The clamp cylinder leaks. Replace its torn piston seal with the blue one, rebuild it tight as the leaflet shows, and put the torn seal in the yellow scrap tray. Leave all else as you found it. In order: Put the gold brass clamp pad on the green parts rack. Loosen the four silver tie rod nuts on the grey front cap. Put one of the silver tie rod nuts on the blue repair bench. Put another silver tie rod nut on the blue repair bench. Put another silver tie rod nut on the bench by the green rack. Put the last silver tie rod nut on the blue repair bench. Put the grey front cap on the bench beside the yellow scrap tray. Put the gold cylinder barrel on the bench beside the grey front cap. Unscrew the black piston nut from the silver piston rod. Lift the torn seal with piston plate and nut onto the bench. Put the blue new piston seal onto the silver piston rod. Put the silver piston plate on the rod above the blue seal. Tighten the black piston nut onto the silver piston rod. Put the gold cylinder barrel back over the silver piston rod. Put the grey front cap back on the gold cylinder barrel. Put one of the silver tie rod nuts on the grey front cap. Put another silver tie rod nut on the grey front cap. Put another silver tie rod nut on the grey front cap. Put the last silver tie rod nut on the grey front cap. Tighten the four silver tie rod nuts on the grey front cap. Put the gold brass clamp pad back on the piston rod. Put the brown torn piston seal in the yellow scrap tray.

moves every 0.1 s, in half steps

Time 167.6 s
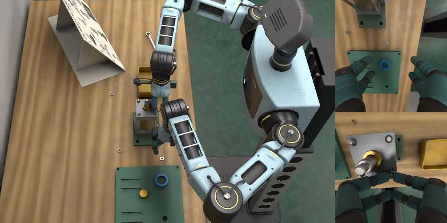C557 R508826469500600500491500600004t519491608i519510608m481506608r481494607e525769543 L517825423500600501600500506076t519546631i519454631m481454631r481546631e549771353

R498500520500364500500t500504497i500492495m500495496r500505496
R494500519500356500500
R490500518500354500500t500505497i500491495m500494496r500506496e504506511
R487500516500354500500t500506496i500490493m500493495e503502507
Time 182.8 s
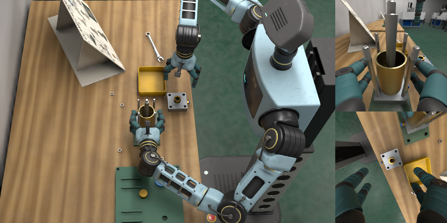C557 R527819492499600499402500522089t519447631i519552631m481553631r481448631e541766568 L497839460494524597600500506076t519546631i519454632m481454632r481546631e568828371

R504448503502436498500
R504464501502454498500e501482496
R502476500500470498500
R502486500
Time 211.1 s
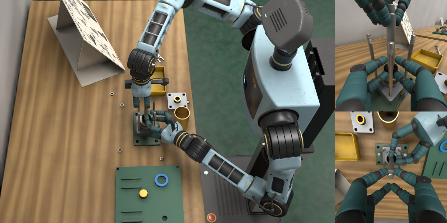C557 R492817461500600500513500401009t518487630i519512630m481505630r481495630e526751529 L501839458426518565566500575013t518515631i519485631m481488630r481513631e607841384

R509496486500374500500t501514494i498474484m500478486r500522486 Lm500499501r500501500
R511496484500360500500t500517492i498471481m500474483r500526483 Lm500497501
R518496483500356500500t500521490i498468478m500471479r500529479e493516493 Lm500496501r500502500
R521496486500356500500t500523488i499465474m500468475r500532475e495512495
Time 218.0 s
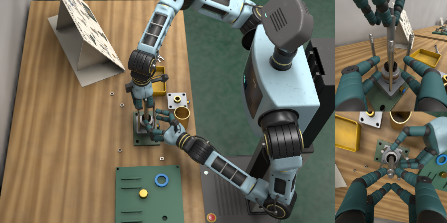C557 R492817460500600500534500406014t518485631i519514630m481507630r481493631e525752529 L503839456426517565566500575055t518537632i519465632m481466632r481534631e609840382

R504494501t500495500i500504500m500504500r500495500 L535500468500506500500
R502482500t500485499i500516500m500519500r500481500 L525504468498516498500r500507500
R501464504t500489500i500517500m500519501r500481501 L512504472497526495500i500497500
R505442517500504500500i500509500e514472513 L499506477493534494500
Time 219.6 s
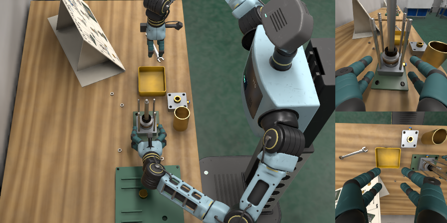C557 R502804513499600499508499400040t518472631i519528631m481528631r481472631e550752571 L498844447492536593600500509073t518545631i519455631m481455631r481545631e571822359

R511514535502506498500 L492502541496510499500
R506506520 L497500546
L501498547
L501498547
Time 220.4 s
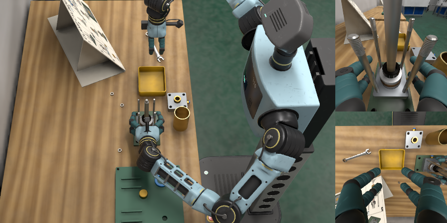C557 R503805516500600500506500400040t518472631i519528631m481528631r481472631e553754574 L496844462494538593600500506073t518545631i519455631m481455631r481545631e563824367

hold
hold
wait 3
L503500496
R502500498
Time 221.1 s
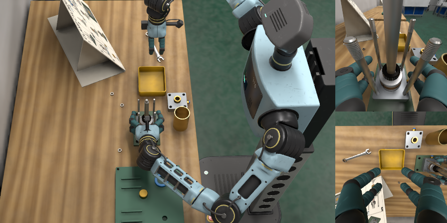C557 R503805516500600500506500400040t518472631i519528631m481528631r481472631e553754574 L496844462494538593600500506073t518545631i519455631m481455631r481545631e562824368

hold
L502498498
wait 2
Lm500517500r500483500
Lm500513501r500487501
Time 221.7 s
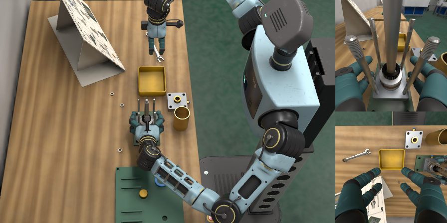C557 R503806516500600500506500400040t518472631i519528631m481528631r481472631e553754574 L496844462494537593600500506073t518545631i519455631m481458632r481542632e563824367

Lm500512501r500487501
Lm500511501r500489501
Lm500511500r500489500
Lm500512500r500488500
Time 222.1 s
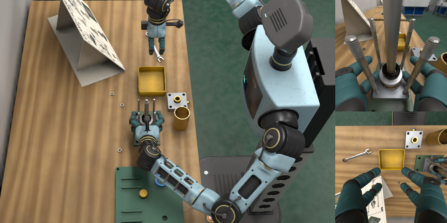C557 R503806516500600500506500400040t518472631i519528631m481528631r481472631e553754574 L496844462494537593600500506073t518545631i519455631m481470633r481529633e563824367

Lm500513499r500487499
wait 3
L502492500
L502484500
L502472500
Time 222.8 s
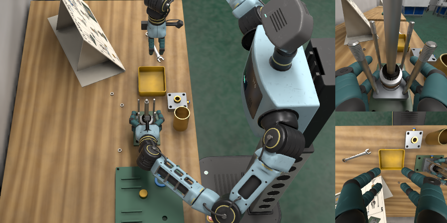C557 R503806516500600500506500400040t518472631i519528631m481528631r481472631e553754574 L496843462494538592600500506073t518545631i519455631m481470634r481529634e562823367

L502462500
L502454500
L502452498
L502464498
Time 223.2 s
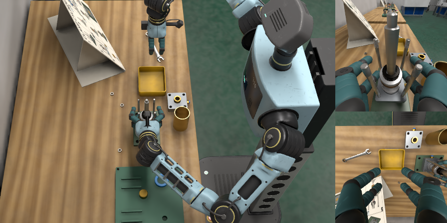C557 R503806516500600500506500400040t518472631i519528631m481528631r481472631e553754574 L496837462494538592600500506073t518545631i519455631m481470634r481529634e561821366

hold
hold
hold
hold
L502482498
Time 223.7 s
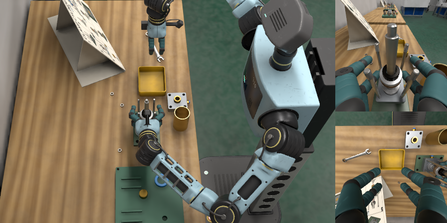C557 R503806516500600500506500400040t518472631i519528631m481528631r481472631e553754574 L496834462494538593600500506073t518545631i519455631m481470634r481529634e561821365

L502464498
L502436498
L502412498
L502386498
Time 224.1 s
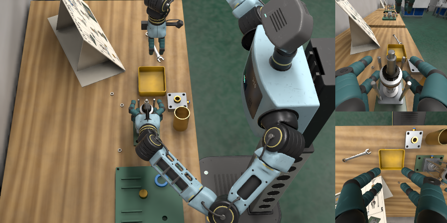C557 R503806516500600500506500400040t518472631i519528631m481528631r481472631e553754574 L496826462494538592600500506073t518545631i519455631m481470634r481529634e559818364

L505370497
L520374490502496500500
L539394477502490500500
L567458461502482500500
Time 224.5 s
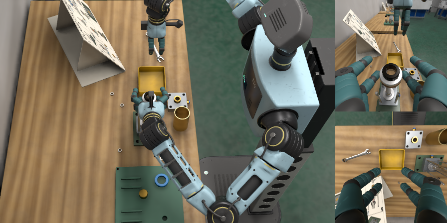C557 R503806516500600500506500400040t518472631i519528631m481528631r481472631e553754574 L498805461492538592600500509073t518545631i519455631m481470634r481529634e556811360

L584522450500476500500e597484418
L588580451500476500500e619490418
L583606456500478500500
L574622460500480500500
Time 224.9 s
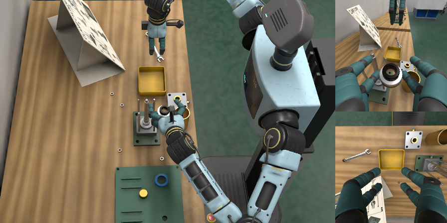C557 R503805516500600500506500400040t518472631i519528631m481528631r481472631e553754574 L513816452477537590597500525073t518545631i519455631m481470634r481529634e573808347

L569626463500482500500
L564628466500482500500
L560628467500484500500
L555620470498486500500
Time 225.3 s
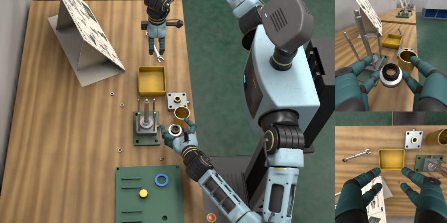C557 R503806516500600500506500400040t518472631i519528631m481528631r481472631e553754574 L523838446467537587594500535073t518545631i519455631m481470634r481529634e589805341

L546610475498488500500
L532592482498492498500
L518576490
L509552494500498500500
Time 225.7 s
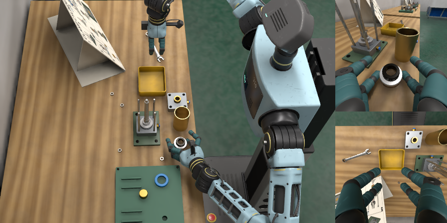C557 R503806516500600500506500400040t518472631i519528631m481528631r481472631e553754574 L528853443464537586592500539073t518545631i519455631m481470634r481529634e596808342

L505532497
L504514499
hold
hold
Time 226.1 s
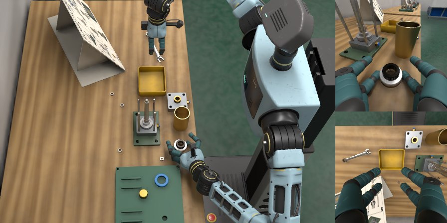C557 R503806516500600500506500400040t518472631i519528631m481528631r481472631e553754574 L528856443463537585592500540073t518545631i519455631m481470634r481529634e598810343

hold
L502500500498498500500m500506499r500494499
Lm500499500r500499500
L502500500500500500500t500502500i500498500m500498500r500502500
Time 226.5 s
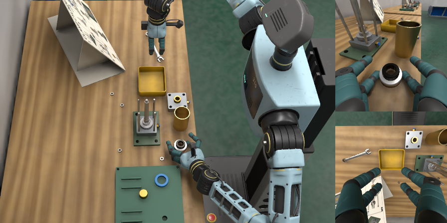C557 R503806516500600500506500400040t518472631i519528631m481528631r481472631e553754574 L528856443463538585592500540074t518545631i519455631m481468634r481530634e597810343

Lt500505500i500495500m500496499r500505499
Lt500507500i500493500m500489498r500512498
L500496500t500503500i500497500m500483497r500519497
L502484500t500497500i500502500m500488498r500513498
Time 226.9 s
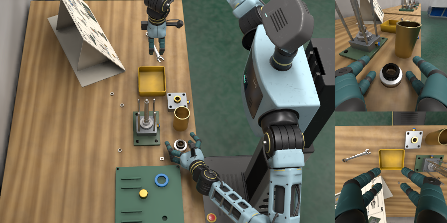C557 R503806516500600500506500400040t518472631i519528631m481528631r481472631e553754574 L528856443463537585592500540084t518551631i519450631m481459633r481540633e597810343

L502468498t500494500i500505500m500495499r500506499
L500444492r500500499
L493428482t500498500
L479430455500500500500m500501500
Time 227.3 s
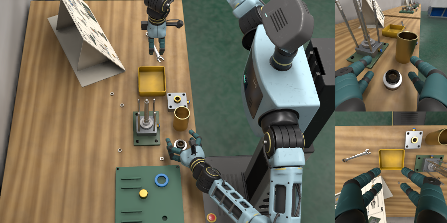C557 R503806516500600500506500400040t518472631i519528631m481528631r481472631e553754574 L528847441463537585592500540075t518545631i519454631m481454632r481546631e596804340

L466442426
L456462405e524456484
L452476396e536486495
L450494394e541526510
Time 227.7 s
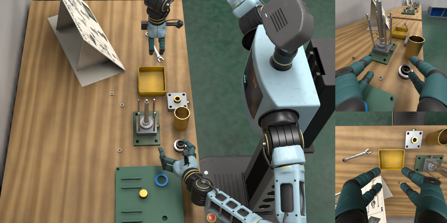C557 R503806516500600500506500400040t518472631i519528631m481528631r481472631e553754574 L520841426464538585592500539074t518545631i519455631m481454632r481545631e599795337

L452508394e540554523
L460520406e532568531
L467526422e522570533
L477526444e510558529
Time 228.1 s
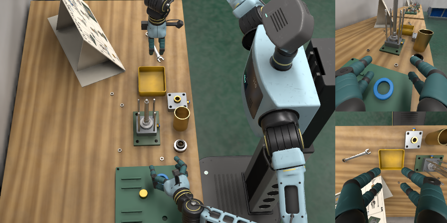C557 R503806516500600500506500400040t518472631i519528631m481528631r481472631e553754574 L513843410464537585592500539074t518545631i519455631m481454632r481545631e605805341

L482522460e503542523
L490512478e501524515
Le501510506
hold
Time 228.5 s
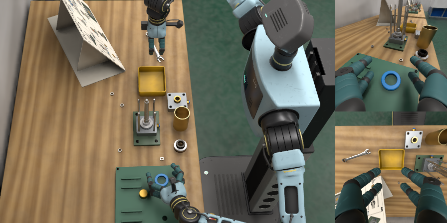C557 R503806516500600500506500400040t518472631i519528631m481528631r481472631e553754574 L511846406463537585592500540074t518545631i519455631m481454632r481545631e605810344

hold
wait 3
L502506500
L502514502
L502524502e501526516
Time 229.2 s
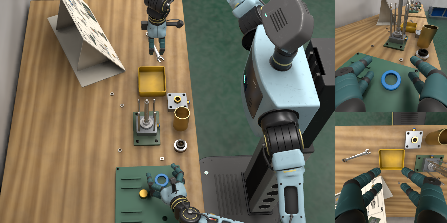C557 R503806516500600500506500400040t518472631i519528631m481528631r481472631e553754574 L511847406463537585592500540074t518545631i519455631m481454632r481545631e605811344

L502530502e503538525
L502528502e505536526
L502520502e502526519
Le500514510
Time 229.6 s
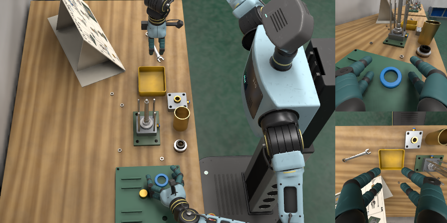C557 R503806516500600500506500400040t518472631i519528631m481528631r481472631e553754574 L511851407463537585592500540074t518545631i519455631m481454632r481545631e606816348

hold
hold
hold
Lm500517500r500484500
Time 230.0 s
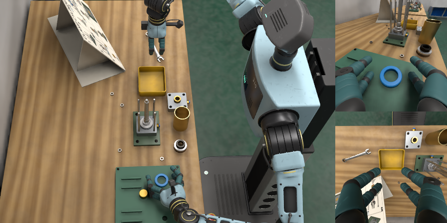C557 R503806516500600500506500400040t518472631i519528631m481528631r481472631e553754574 L511852407463537585592500540074t518545631i519455631m481454632r481545631e606817348

Lm500514501r500487501
Lm500513501r500488501
Lm500511501r500490501
Lm500512500r500489501
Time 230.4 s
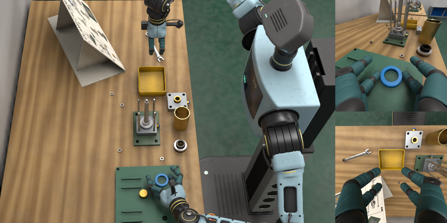C557 R503806516500600500506500400040t518472631i519528631m481528631r481472631e553754574 L511852407463537585592500540074t518545631i519455631m481470633r481531633e606817348

Lm500512499r500489500
Lm500513498r500487499
hold
hold
L502486500m500513498
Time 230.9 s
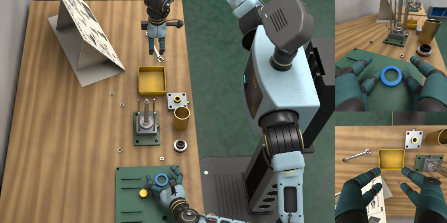C557 R503806516500600500506500400040t518472631i519528631m481528631r481472631e553754574 L511852407463537585592500540074t518545631i519455631m481471633r481530634e606817348

L500470502
L498446510500502500500
L495428525500504500500
L488412551500510500500
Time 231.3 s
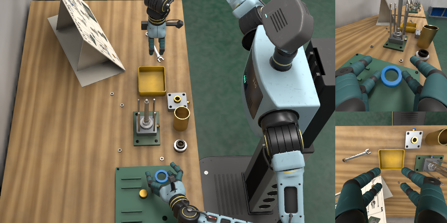C557 R503806516500600500506500400040t518472631i519528631m481528631r481472631e553754574 L511845408464538585592500539074t518545631i519455631m481471634r481530634e605814346

L481404574500514500500
R502500500 L478400589500516500500
L476400597502518500500
L476398599502518502500
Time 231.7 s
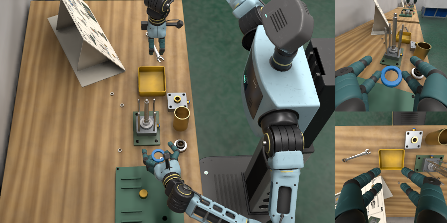C557 R503806516500600500506500400040t518472631i519528631m481528631r481472631e553754574 L507829422472538588595499531074t518545631i519455631m481471634r481531634e593813344

L476398599502518502500
L476398599500518502500
L473404601500518500500
L472420605502518500500
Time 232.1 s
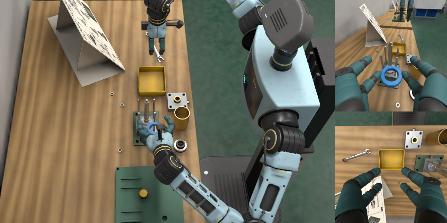C557 R503806516500600500506500400040t518472631i519528631m481528631r481472631e553754574 L502812438481538591598500521074t518545631i519455631m481471634r481531634e575815350

L472442608502520500500
L475466603502518502500
L480482590500516502500
L486494569500512502500
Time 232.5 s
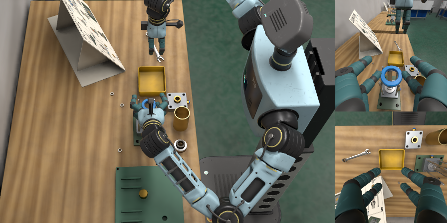C557 R503806516500600500506500400040t518472631i519528631m481528631r481472631e553754574 L498805454490537592599500511074t518545631i519455631m481471634r481531634e558815362

L490498547500508500500
L495500525
hold
hold
